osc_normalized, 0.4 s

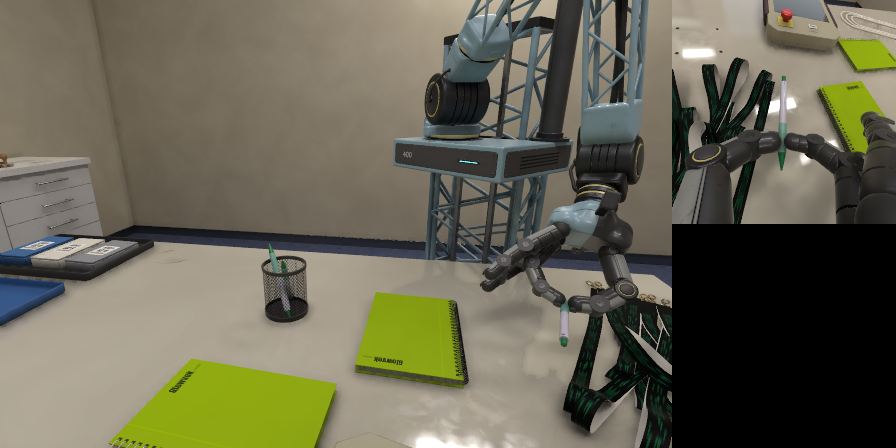R 359 481 82, 70 19 -69, 41 -90 16, 3, tips 0 -16 158, 30 106 171, 0 10 161, -30 108 170. Camera 900 701 361, -51 -81 -30, -84 54 -2

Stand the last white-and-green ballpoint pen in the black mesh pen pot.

[0.180, -0.117, 0.427, -0.376, -0.077, 0.301, 1.00, 0.000, 0.008, -0.005, 0.000, -0.013, 0.008, 0.000, -0.005, -0.007, 0.000, 0.004, -0.003]
